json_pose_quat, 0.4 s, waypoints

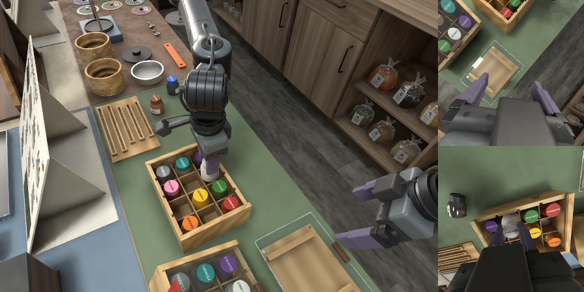R 354 -72 899, 0 0 -100, 76 65 0, 33. L 430 228 969, -11 -41 -91, -97 25 0, 94. Base. Camera 711 61 1415, -61 -19 -77, -31 95 1
{"right": {"position": [0.354, -0.072, 0.899], "rotation": [0.001, 0.417, 0.909, 0.000], "gripper": 0.033}, "left": {"position": [0.430, 0.228, 0.969], "rotation": [0.171, 0.597, -0.772, 0.132], "gripper": 0.094}, "base": [0.000, 0.000, 0.000]}

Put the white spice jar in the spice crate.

{"right": {"position": [0.354, -0.072, 0.891], "gripper": 0.029}}
